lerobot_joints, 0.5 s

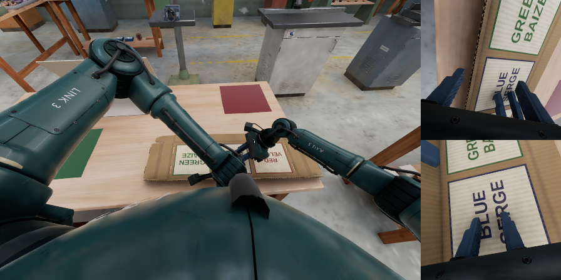R joints 49 29 -70 78 -88 63 -68, 456 -34 18, -13 61 -78, 98 21 0, 30. L joints 90 5 -124 116 52 -78 46, 358 22 64, 45 10 -89, 87 19 46, 80. Torso joints 480. Base. Head 10 52. Camera 101 13 561, 61 11 -79, 17 -98 0
{"right_j1.pos": 49.2, "right_j2.pos": 28.6, "right_j3.pos": -70.0, "right_j4.pos": 78.1, "right_j5.pos": -88.3, "right_j6.pos": 62.6, "right_j7.pos": -67.9, "right_grip.pos": 27, "left_j1.pos": 90.0, "left_j2.pos": 5.2, "left_j3.pos": -124.2, "left_j4.pos": 116.3, "left_j5.pos": 51.6, "left_j6.pos": -78.3, "left_j7.pos": 45.8, "left_grip.pos": 73, "t1.pos": 480.0, "forward.pos": 0.0, "left.pos": 0.0, "turn_left.pos": 0.0, "pan.pos": 10.0, "tilt.pos": 52.0}

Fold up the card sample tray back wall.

{"right_j1.pos": 48.4, "right_j2.pos": 27.3, "right_j3.pos": -70.6, "right_j4.pos": 75.3, "right_j5.pos": -88.8, "right_j6.pos": 61.8, "right_j7.pos": -69.5, "right_grip.pos": 27, "left_j1.pos": 90.1, "left_j2.pos": 5.4, "left_j3.pos": -124.1, "left_j4.pos": 116.1, "left_j5.pos": 51.9, "left_j6.pos": -77.9, "left_j7.pos": 45.2, "left_grip.pos": 73, "t1.pos": 478.5, "forward.pos": 0.2, "left.pos": 0.1, "turn_left.pos": 0.0, "pan.pos": 9.9, "tilt.pos": 51.9}
